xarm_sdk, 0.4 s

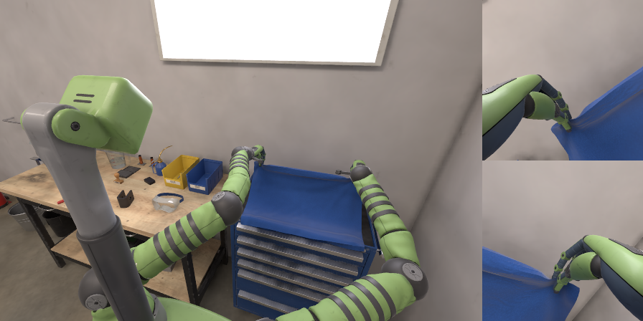R 877 -476 1161, 52 -9 -85, 84 -15 53, 0, tips 14 26 147, 26 40 142, 5 42 144. L 880 -5 1165, 52 -9 -85, -84 15 -52, 0, tips 14 -27 147, 22 -43 143, 5 -40 143. Camera -174 -262 1761, 83 29 -48, 33 -94 -1
right.set_servo_cartesian([877.1, -475.8, 1161.0, 148.3, -0.2, 80.1])
right.set_gripper_position(0)
right.move_thumb(13.8, 26.0, 146.9)
right.move_index(25.6, 39.5, 142.3)
right.move_middle(4.8, 41.5, 144.0)
left.set_servo_cartesian([879.9, -5.4, 1165.0, -148.4, 0.4, -100.0])
left.set_gripper_position(0)
left.move_thumb(14.3, -27.1, 147.1)
left.move_index(22.3, -42.6, 143.4)
left.move_middle(5.2, -40.2, 142.9)

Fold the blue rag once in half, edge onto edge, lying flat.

right.set_servo_cartesian([949.7, -474.8, 1077.1, 143.6, -0.2, 80.2])
right.move_thumb(16.8, 57.5, 143.5)
right.move_index(18.9, 27.8, 135.9)
right.move_middle(5.4, 30.8, 137.7)
left.set_servo_cartesian([955.7, -4.3, 1077.8, -143.8, 0.4, -99.9])
left.move_thumb(16.8, -57.0, 143.8)
left.move_index(18.1, -26.4, 134.1)
left.move_middle(5.1, -31.4, 138.0)
